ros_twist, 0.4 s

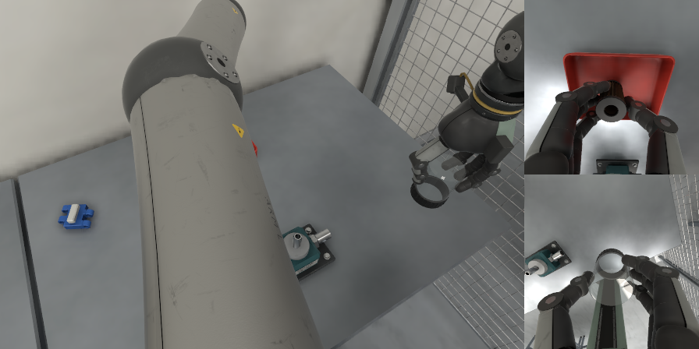R 477 -74 193, 0 0 -100, 0 -100 0, 52, tips 0 -35 144, 23 23 146, 0 35 146, -23 26 146. L 713 302 59, 0 0 -100, 34 -94 0, 31, tips 0 25 145, 23 -12 146, 0 -24 147, -23 -10 146. Base. Camera 188 258 625, 59 -8 -80, -12 -99 1

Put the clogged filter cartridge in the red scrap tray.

right_twist: {linear: {x: 0.000, y: 0.000, z: 0.000}, angular: {x: 0.00, y: 0.00, z: 0.00}}
right_gripper: {position: 0.037}
right_thumb: {thumb_x: 0.000, thumb_y: 0.000, thumb_z: 0.000}
right_index: {index_x: 0.000, index_y: 0.000, index_z: 0.000}
right_middle: {middle_x: 0.000, middle_y: 0.000, middle_z: 0.000}
right_ring: {ring_x: 0.000, ring_y: 0.000, ring_z: 0.000}
left_twist: {linear: {x: 0.002, y: 0.000, z: -0.012}, angular: {x: 0.00, y: 0.00, z: 0.00}}
left_gripper: {position: 0.017}
left_thumb: {thumb_x: 0.000, thumb_y: 0.000, thumb_z: 0.000}
left_index: {index_x: 0.000, index_y: 0.000, index_z: 0.000}
left_middle: {middle_x: 0.000, middle_y: 0.000, middle_z: 0.000}
left_ring: {ring_x: 0.000, ring_y: 0.000, ring_z: 0.000}
cmd_vel: {linear: {x: 0.000, y: 0.000}, angular: {z: 0.000}}
